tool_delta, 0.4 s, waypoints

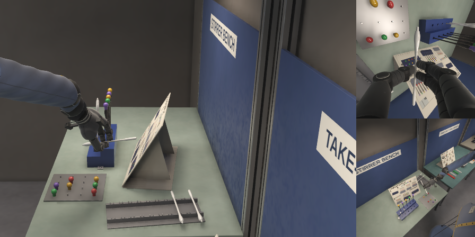R -244 662 1557, 30 72 62, 0 -65 76, 0, tips 0 -12 176, 15 10 178, -15 11 177. Base. Camera 866, 1 34 94, 100 -3 0

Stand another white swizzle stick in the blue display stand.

R568570526471500566500t500515493i500487495m500489495
